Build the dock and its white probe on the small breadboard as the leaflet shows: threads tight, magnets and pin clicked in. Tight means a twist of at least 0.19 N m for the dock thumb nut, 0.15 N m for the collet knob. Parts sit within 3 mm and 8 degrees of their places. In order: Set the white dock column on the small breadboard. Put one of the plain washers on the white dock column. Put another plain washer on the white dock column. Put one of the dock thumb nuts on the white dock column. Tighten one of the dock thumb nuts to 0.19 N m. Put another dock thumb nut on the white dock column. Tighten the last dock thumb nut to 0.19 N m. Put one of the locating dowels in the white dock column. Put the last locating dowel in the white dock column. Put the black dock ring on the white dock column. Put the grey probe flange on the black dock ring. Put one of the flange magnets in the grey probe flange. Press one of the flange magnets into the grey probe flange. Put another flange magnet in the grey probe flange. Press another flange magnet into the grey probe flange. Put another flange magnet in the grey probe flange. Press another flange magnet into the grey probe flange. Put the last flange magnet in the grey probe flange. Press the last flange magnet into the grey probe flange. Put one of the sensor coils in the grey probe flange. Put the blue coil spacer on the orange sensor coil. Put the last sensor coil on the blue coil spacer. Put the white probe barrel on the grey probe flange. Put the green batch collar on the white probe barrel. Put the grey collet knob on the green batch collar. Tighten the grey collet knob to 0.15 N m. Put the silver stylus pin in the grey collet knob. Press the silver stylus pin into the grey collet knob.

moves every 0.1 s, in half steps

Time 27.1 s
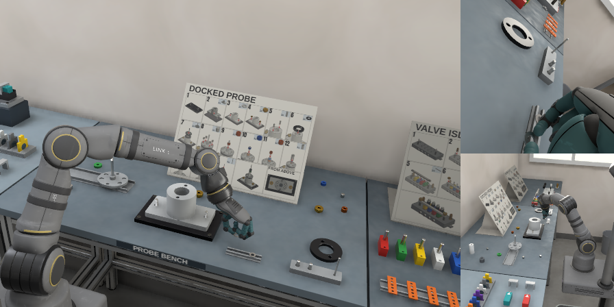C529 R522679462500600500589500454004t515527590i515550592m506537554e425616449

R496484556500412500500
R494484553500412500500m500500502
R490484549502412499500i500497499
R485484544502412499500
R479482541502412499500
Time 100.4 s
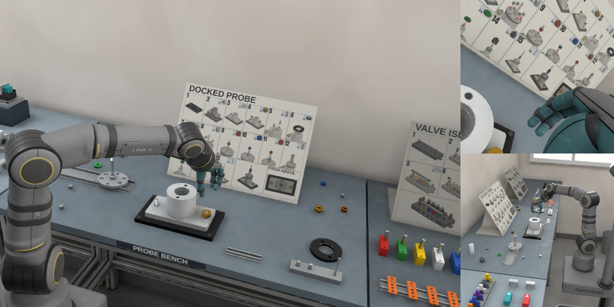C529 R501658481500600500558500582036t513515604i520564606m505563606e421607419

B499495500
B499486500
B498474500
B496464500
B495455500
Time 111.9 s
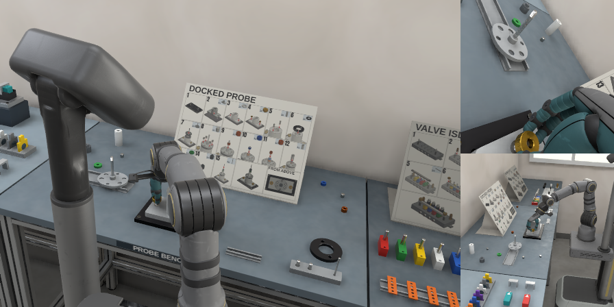C529 R467675491501600498478502597017t513522604i521553605m505552605e498608394

hold
hold
hold
R502500499498536501500
R502500499498570501500
R502500499500604500500e455508506
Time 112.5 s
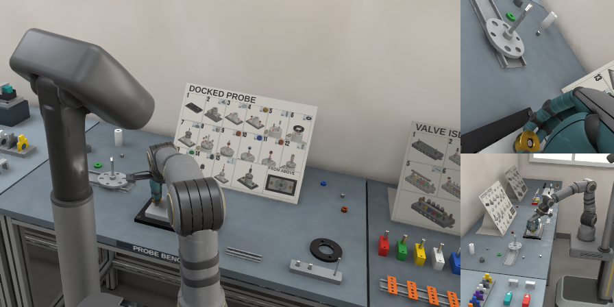C529 R467675491500600497490503599017t513523604i521553605m505553605e497608394

R503500501502620499500
R504500500502628499500
R504500500504628498500
R504500498502602499500
R502500499501564497500
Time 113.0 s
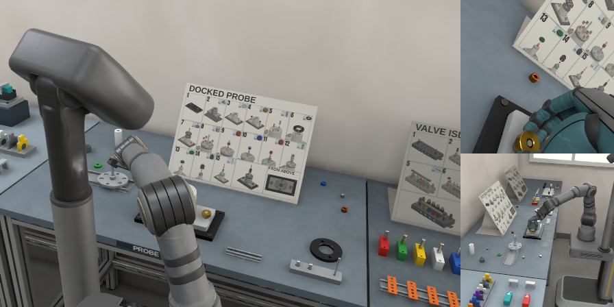C529 R467675491499600498564502577017t513523604i521553605m505553605e484612399

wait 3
R502500499500500500500
Rt501514496i498492498m500494498
Rt501506498i499497499m500497499
Rt500499500i500501500m500501500
Rt500499500
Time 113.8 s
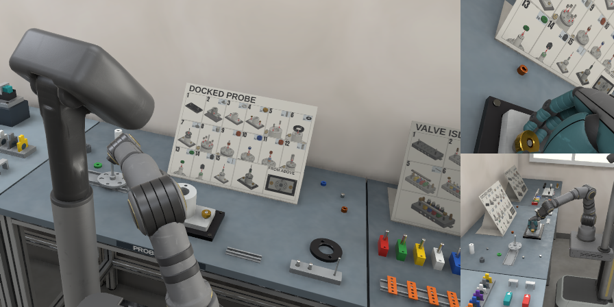C529 R467675490499600498573502568020t513521604i521554605m505554605e481614400

Rt500498500i500501500m500502500
R503500501t500498500i500502500m500502500
Rt500496500i500505500m500505500
Rt500494500i500509500m500508500
Rt500496500i499507500
hold
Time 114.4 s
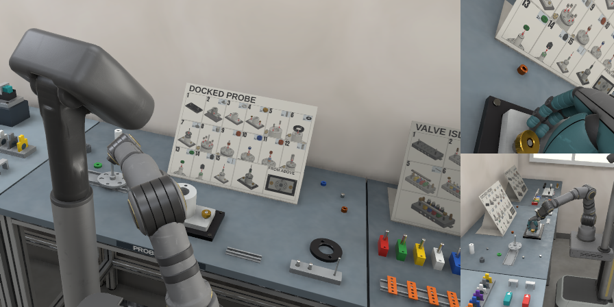C529 R467675490499600498573502568035t513516604i520563605m505563606e481614400

Rt500499500
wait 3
R502500499500498500500
R502500499500484500500
R500500500500464500500
R501498502503444501500
R501498502503434501500
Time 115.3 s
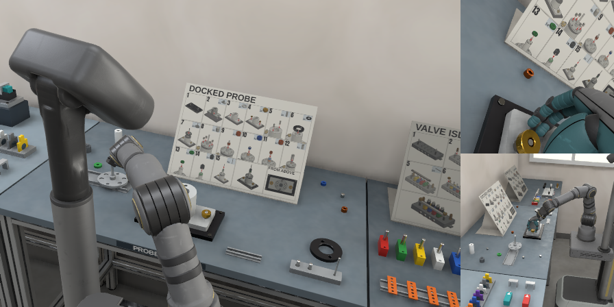C529 R467675490500600498566502575036t513515604i520564605m505563606e484612398

R502498499503430501500
R502498499502434499500
R502498499502450499500
R503498501502470499500
hold
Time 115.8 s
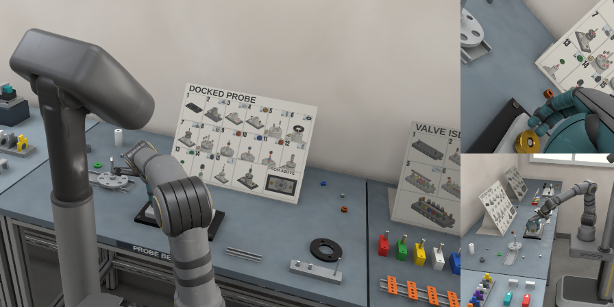C529 R467675490501600500528500596036t513515604i520564605m505563606e492609395

hold
hold
hold
R505500513
R506500524
R499500528
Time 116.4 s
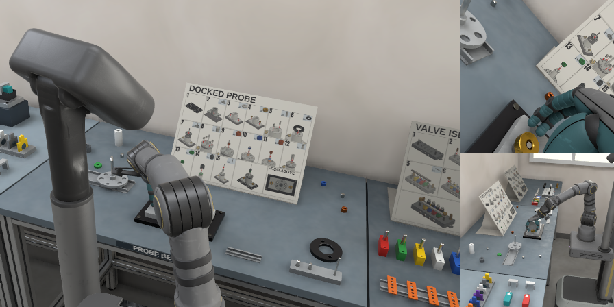C529 R467675492501600500527500596036t513515604i520564605m505563606e492609395

R491500525
R486500525
R488500529t502505500
R499500532t502507500
R512500535t501509500
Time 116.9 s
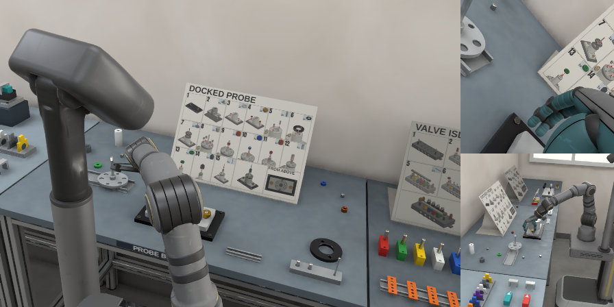C529 R465675497501600500527500596042t514509605i520564605m505563606e488611399

R526500527501500502500t500510500
R534500518t498510499
R539500502t496507499
R536500487t494503499
R526500477t493499500
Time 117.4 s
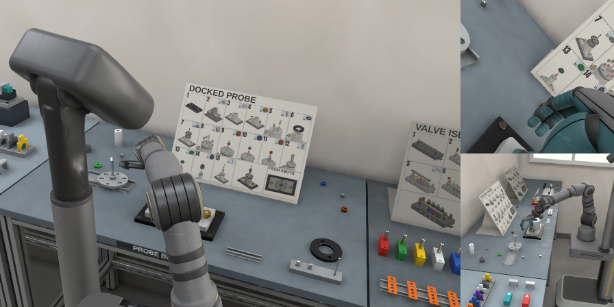C529 R470675500500600500527500596028t515522604i520564605m505563606e489611400

R514500470t495496500
R499502469t496493501
R489500472t498492501
R480500479t500490501
R475500486t503489501
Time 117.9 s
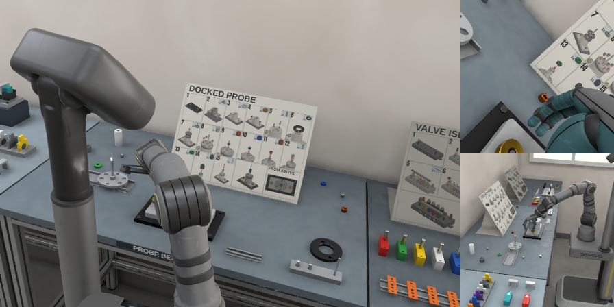C529 R471675494500600500527500596031t507520604i520564605m505563606e492610396

R471500497t505490501
R470500507t507494501
R475500518t508498501
R485502526t507502501
R499500532t504505500
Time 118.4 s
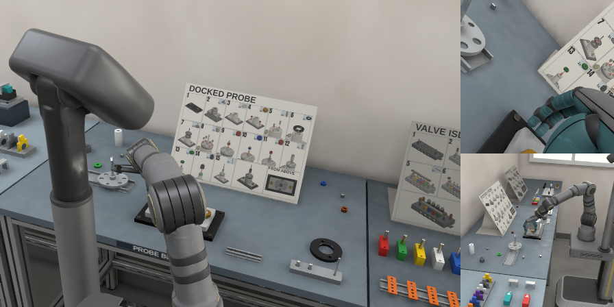C529 R465676496500600500527500596043t514508605i520564605m505563606e489611398

R511500533t502506500
R523498526t500506500
R533500514t498506500
R537498501t496506499
R536500487t494504499
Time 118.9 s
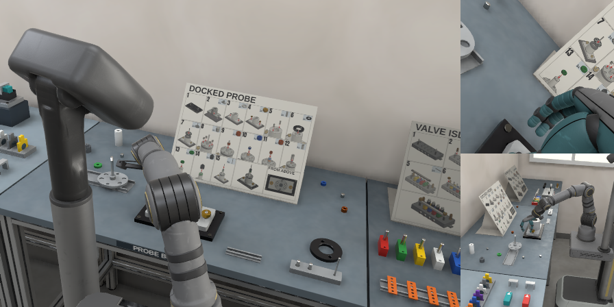C529 R468676500500600500527500596034t521517605i520564605m505563606e488612401

R528500476t492500500
R515502469t490496500
R501502468t491492501
R488502470t493489501
R481502476t497487501
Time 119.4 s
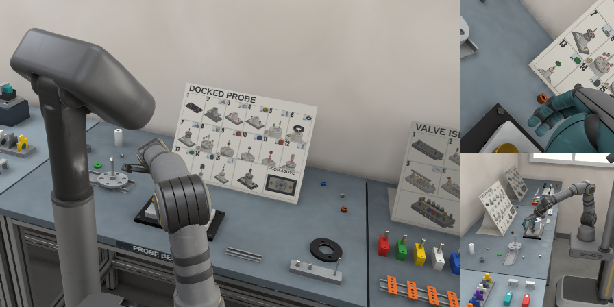C529 R472675496500600500527500596029t508522603i520564605m505563606e492610397

R474502485t501488501
R471500497t504492501
R470500507t506496501
R475500518t506500501
R486500525t506503500e471512518
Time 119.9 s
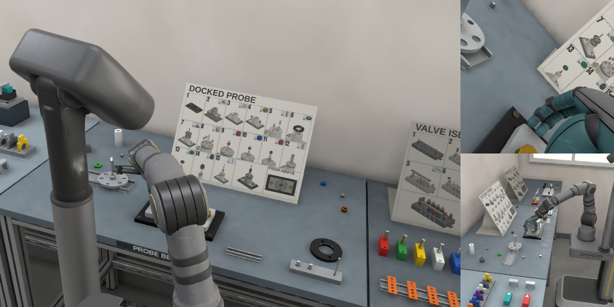C529 R466676494500600500526500596043t509507604i520564605m505563606e490610398

R501500531t504505500
R512500532t503507500
R525500525t501508500
R533500514t498508500
R536498499t496507499
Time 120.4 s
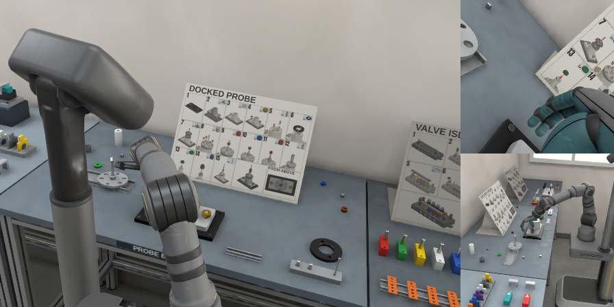C529 R467676500500600500527500596039t520512605i520564605m505563606e487612401

R536500487t493506499
R529500478t491503499
R515500469t490498500
R502502470t491494501
R491502471t494491501
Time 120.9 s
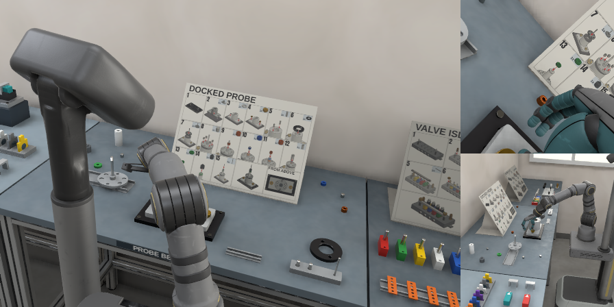C529 R472676497500600500527500596026t510525603i520564605m505563606e490610398

R481502478t498488502
R474502482t501488501
R475500479t504490501
R480500475t507493501
R490498476t508497501
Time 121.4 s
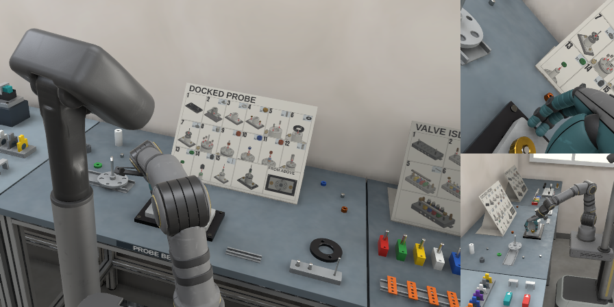C529 R468676492500600500527500596040t509511604i520564605m505563606e491609395

Rt504502500
Rt502505500
Rt500505500
hold
hold
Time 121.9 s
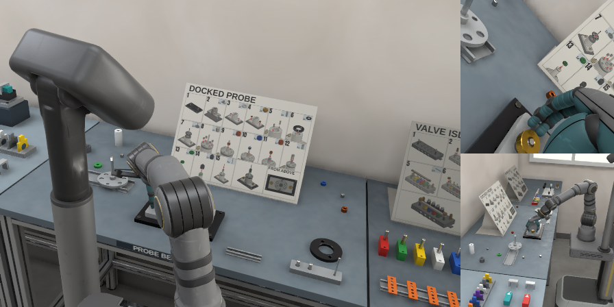C529 R467676490500600500527500596037t513514605i520564605m505563606e492609394

R505500513
R506500524
R499500528
R491500525
R486498525
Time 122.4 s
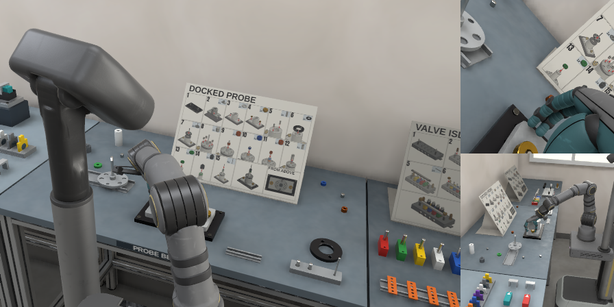C529 R467676494500600500527500596040t511511605i520564605m505563606e490610397

R488500529t502505500
R498500535t502507500
R512500535t501509499
R526500527t500510499
R535500515t498509499
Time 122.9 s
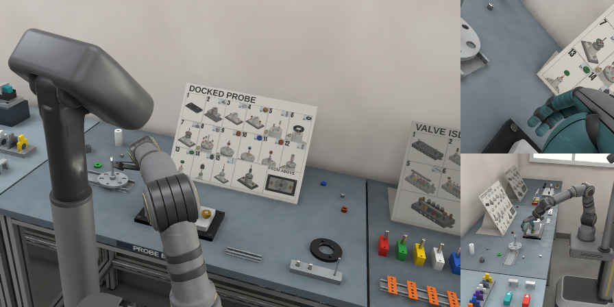C529 R466676499500600500527500596036t517515604i520564605m505563606e487612401

R539498502t496507499
R536500487t494503499
R526500477t493499500
R514502470t494496500
R500502470t496494501
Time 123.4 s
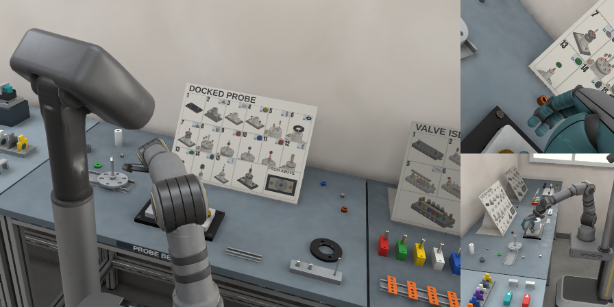C529 R472676497500600500527500596027t510524603i520564605m505563606e490610398

R490500473t499492501
R480500479t501490502
R475500486t503489502
R469500496t505490501
R468500508t507494501
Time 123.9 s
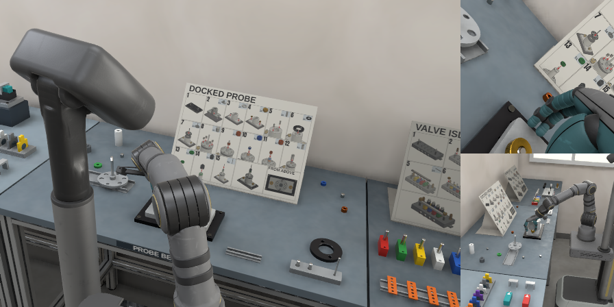C529 R469676494500600500527500596039t506512604i520564605m505563606e491610396

R474500519t508498500
R485500526t507502500
R499500532t505505500
R512500532t502506500
R525500525t500506500
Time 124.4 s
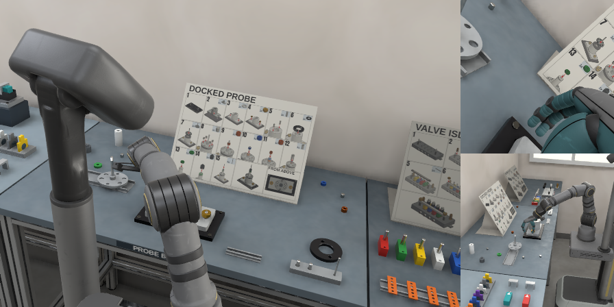C529 R466676499500600500527500596039t517512605i520564605m505563606e487612400

R533500514t498506500
R536498499t496505500
R535500488t493504500
R528500476
R515502469t490497500
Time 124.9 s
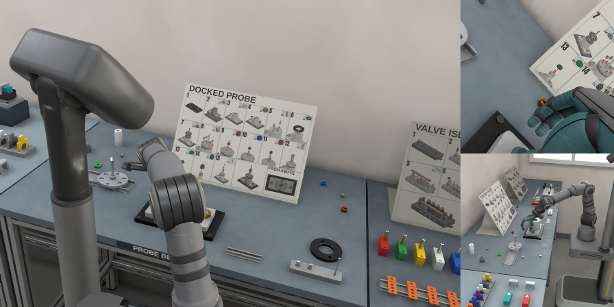C529 R471676498500600500527500596027t517524604i520564605m505563606e489611400

R501502468t491493500
R488502470t493489500
R479502477t497488501
R474502485t501488501
R471500497t504491501
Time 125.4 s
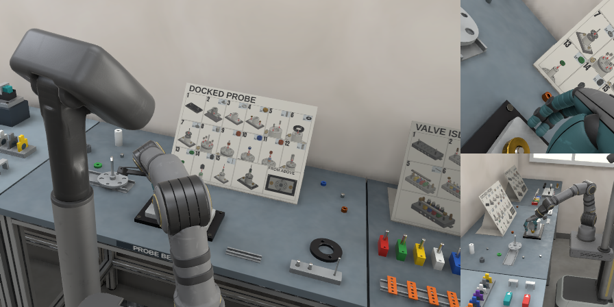C529 R469676494500600500527500596039t506512604i520564605m505563606e491610396

R472500506t506495501
R478498518t506499501
R486500525t506503501
R499500532t504505500
R512500532t503507500
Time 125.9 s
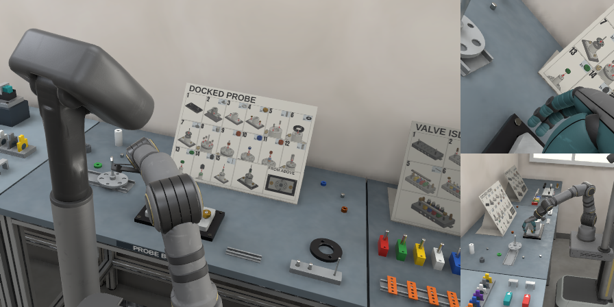C529 R465676497500600500527500596043t515508605i520564605m505563606e488611399

R525500525t501508500
R534500516t499508499
R537498501t496508499
R536500487t493506499
R528500476t491502500
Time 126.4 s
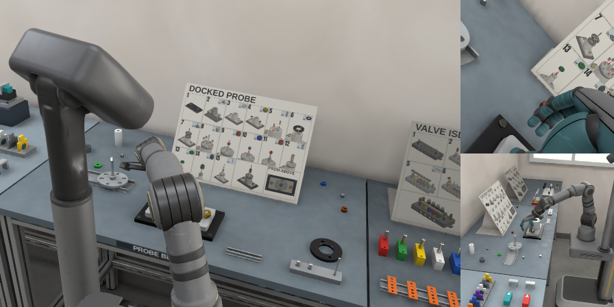C529 R470676499500600500527500596029t518522603i520564605m505563606e489611400

R515502469t490497500
R501502468t492494501
R489502472t495491501
R481502478t498489502
R474502482t501489501
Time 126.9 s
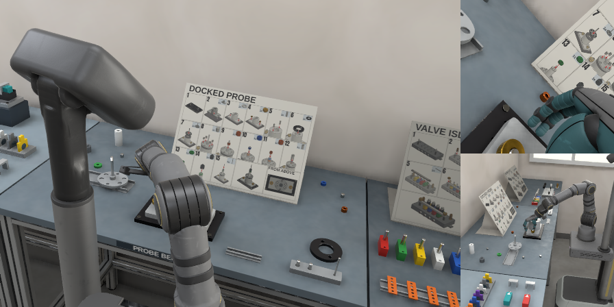C529 R470676494500600500527500596033t505518604i520564605m505563606e492610397

R477500478t504490501
R479500473t507493501
R488498477t508497501
Rt504502500
Rt502504500
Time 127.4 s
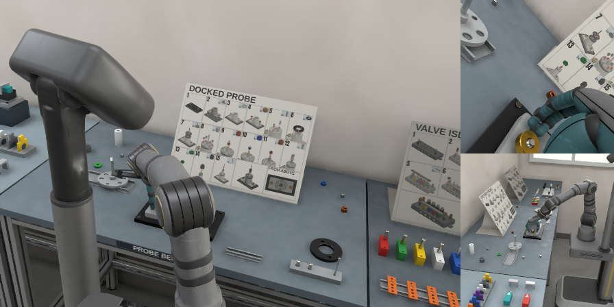C529 R467676491500600500527500596040t513511605i520564605m505563606e493609395

R501500497t500505500
R502500499t500503500
hold
R504500503
R505500513
R506500524
R498500526
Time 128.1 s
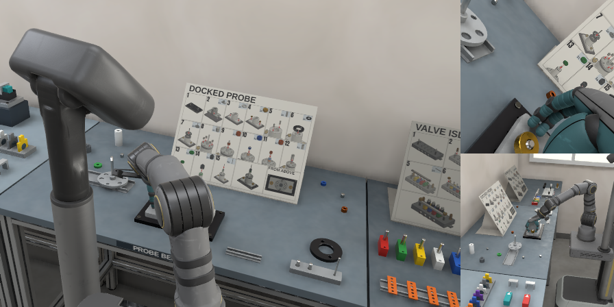C529 R467676491500600500527500596036t513515605i520564605m505563606e492609396

R490500524e472508515
R486498525
R488500529t501505500
R498498535t502507500
R513500534t501509500
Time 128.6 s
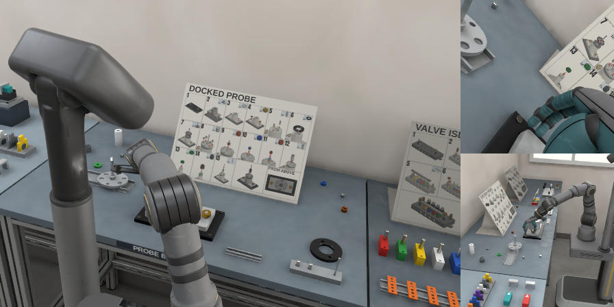C529 R465676496500600500527500596042t513509605i520564605m505563606e487611399

R526500527t500510499
R535498515t498510499
R539498502t495508499
R536500487t493505499
R526502477t493499500
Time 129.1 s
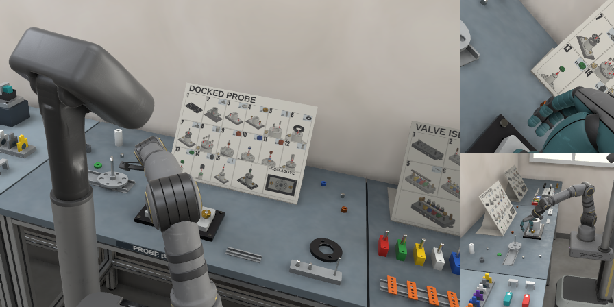C529 R470676499500600500527500596028t515523604i520564605m505563606e488611400

R512502471t495496500
R500500470t497494500
R489500474t499492501
R480498479t501490501
R474498485t502491501
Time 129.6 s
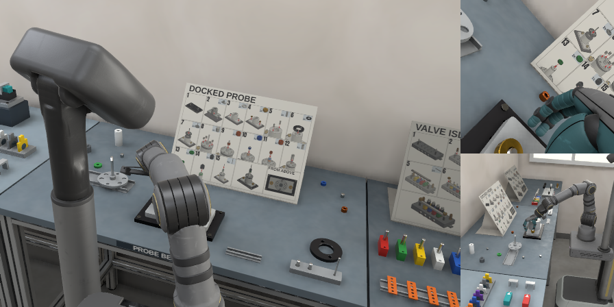C529 R471676495500600500527500596029t508522603i520564605m505563606e491609397

R474500480t504489502
R477500474t508490502
R488500477t509495501
Rt504501500
Rt500504500
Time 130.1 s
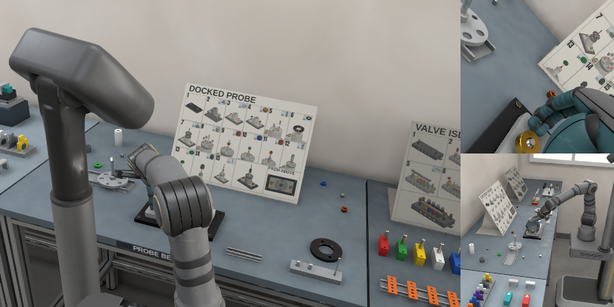C529 R467677490500600500527500596041t514510605i520564605m505563606e492609394

Rt499505500
hold
hold
R501498502500476500500
R503498501498452501500
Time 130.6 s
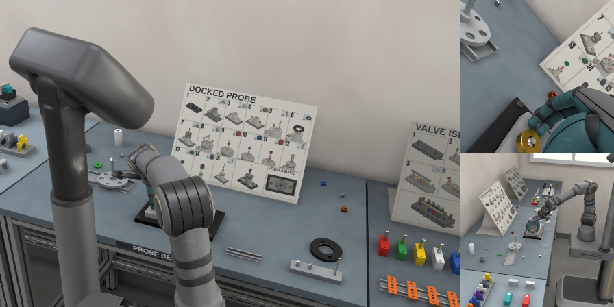C529 R467677490500600500525500597036t513515605i520564605m505563606e493609394

R503498501498432501500
R504496500500430500500
R503496501502446499500
hold
hold
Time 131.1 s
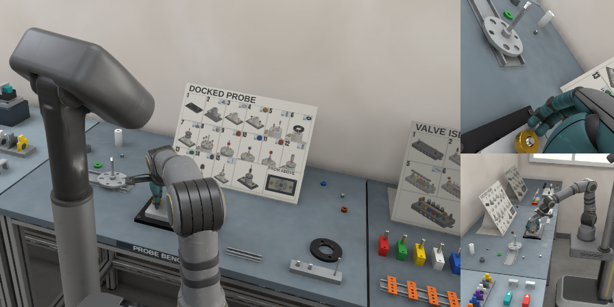C529 R467676490501600500486500599036t513515605i520564605m505563606e497608393

hold
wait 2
Rt500503500i500497500m500497500
Rt500509500i500491500m500491500
Rt500504499i500498499m500498499
Rt501514497i499493499m500493498
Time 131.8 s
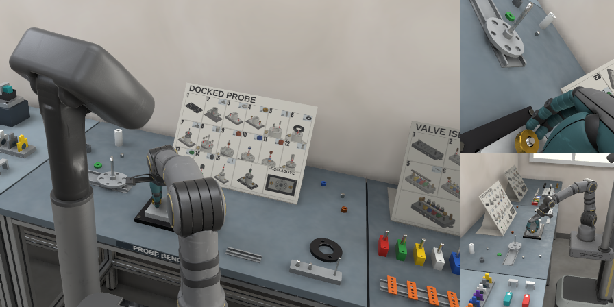C529 R467676490501600500485500599025t513520605i520558605m505558605e497608393

Rt500504500i500496500m500496500
Rt499497501
Rt500501500i500499500m500501500
R503500501t501515495i499494498m500495497
Rt502526490i498489496m500489495
Rt502525490i498488496
Rt503525490i498487495m499488495
Rt503525490i498486496
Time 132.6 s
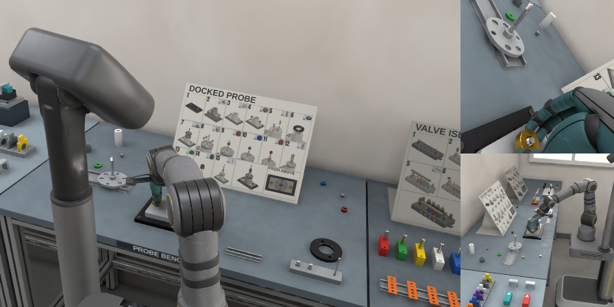C529 R467676490501600500485500599017t513525604i520555605m505554604e497608393

Rt503527489m499487495
Rt504529487i498485495
R503498501498502501500t503528488i498486495
R503498501498510501500t503525489i499487495m501490495
R503500501500518500500t503523491i499488496m501490496
R503500501500524500500t503521492i499489496m500491496
R501500502501526502500t502520493i498490497
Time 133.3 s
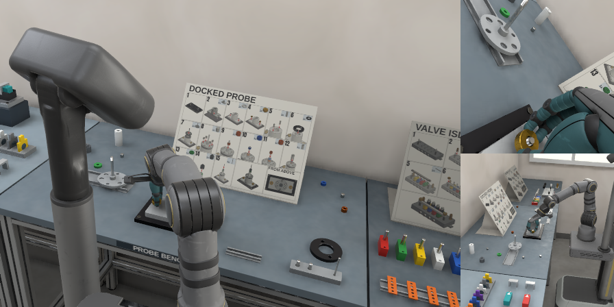C529 R467676490500600500492500600017t512525604i521554605m505554605e497608393

Rt503519493i498491497m500492496
R503498501500512500500t503519494m500492497
Rt504518494i498492497
Rt505519494
hold
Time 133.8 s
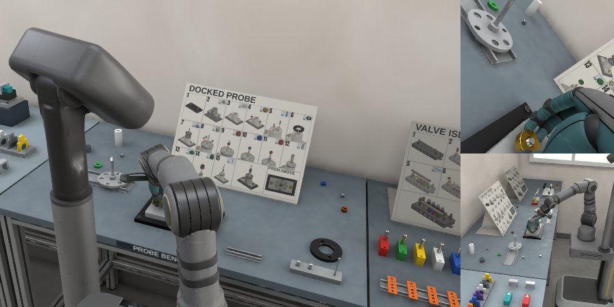C529 R467676490500600500500500600017t511524604i521554605m505554605e496608393

Rt505520493i498490497m500491496
Rt505522492i498489497m500490496
R501500502501508502500
R501500502501518502500
R501500502500524500500
R501498502500526500500
